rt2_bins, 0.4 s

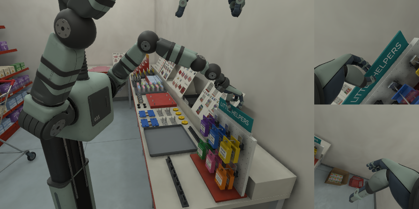R 527 -212 1554, 0 0 -100, 100 0 0, 81, tips 13 -10 103, 18 89 104, 3 89 105, -11 90 102. L 664 237 1192, 10 3 -99, -93 -36 -10, 21, tips 12 -22 104, 20 -56 105, 5 -57 105, -8 -34 55. Base. Camera 545 -596 1523, -26 89 -38, 96 28 0

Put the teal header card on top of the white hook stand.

0 128 128 128 128 128 128 0 128 128 128 128 128 128 128 128 128 128 128 128 115 123 151 128 128 128 187 128 128 128 128 128 128 128 128 128 128 128 128 128 128 128
